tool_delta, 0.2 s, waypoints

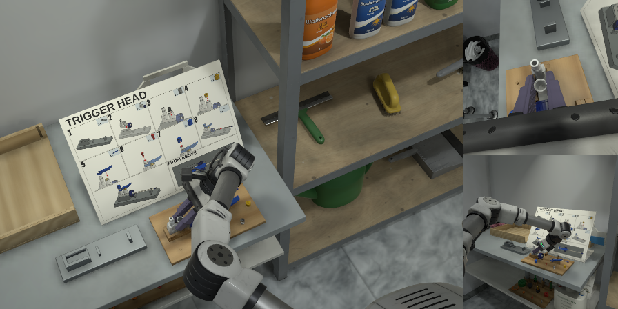R -184 1368 808, -67 66 -34, -45 0 89, 17. Base. Camera 1422, -3 80 59, 100 4 0

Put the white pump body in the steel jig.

R501500500499500501492 B500500500
